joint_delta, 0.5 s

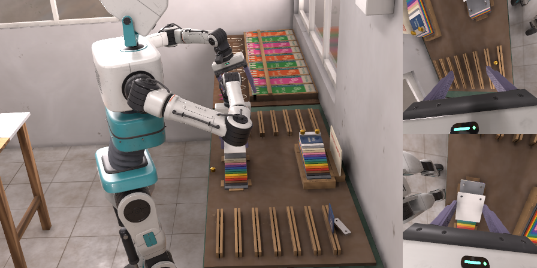R joints 67 34 -74 115 -107 100 6, 386 -117 99, 0 0 -100, 94 -33 0, 79. L joints 84 39 -79 108 75 -84 -47, 509 118 193, 31 -14 -94, -85 40 -34, 100. Torso joints 409. Base. Camera -174 -1738 1039, 23 86 -46, 95 -29 -7

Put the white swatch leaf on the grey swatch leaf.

R502476496481496500507490 L499502500505496503504500 B500500500
